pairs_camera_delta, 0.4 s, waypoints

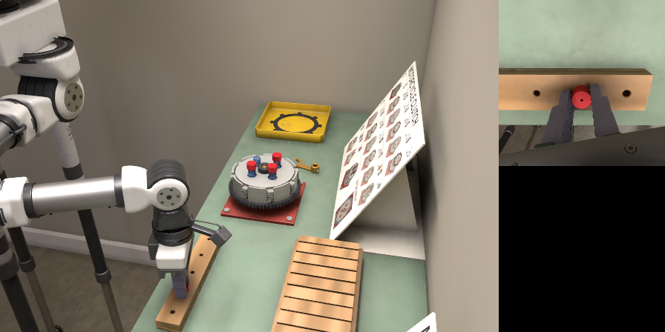R -123 219 886, 3 85 53, -2 53 -85, 20. Base. Camera 685, -3 -85 -53

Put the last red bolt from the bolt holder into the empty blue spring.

position x=-1 y=-21 z=-13 rotation rx=-0.3 ry=-6.8 rz=-4.3 grip=-20 | base forward=+0 left=+0 turn_left=+0.0
